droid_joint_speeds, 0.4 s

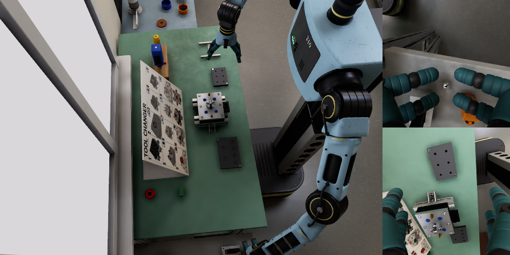R joints 10 75 -43 136 59 -73 -113, 301 -233 1031, 3 13 -99, -98 20 0, 112, tips 19 -66 131, 19 66 131, -19 66 131, -19 -66 131. L joints 8 56 -50 44 -88 40 71, 267 568 781, 0 -1 -100, -18 98 -1, 16, tips 19 16 109, 19 -16 109, -19 -16 109, -19 16 109. Torso joints 915. Base. Camera 482 577 2106, -1 -41 -91, -100 8 -2

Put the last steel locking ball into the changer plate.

[-0.01, 0.00, -0.01, -0.01, -0.01, 0.01, 0.00, 0.00, 0.000, 0.000, 0.000, 0.000, 0.000, 0.000, 0.000, 0.000, 0.000, 0.000, 0.000, 0.000, 0.12, -0.21, 0.04, -0.36, 0.04, 0.02, -0.25, 0.85, 0.000, 0.000, 0.000, 0.000, 0.000, 0.000, 0.000, 0.000, 0.000, 0.000, 0.000, 0.000, 0.004, 0.000, 0.000, 0.000]
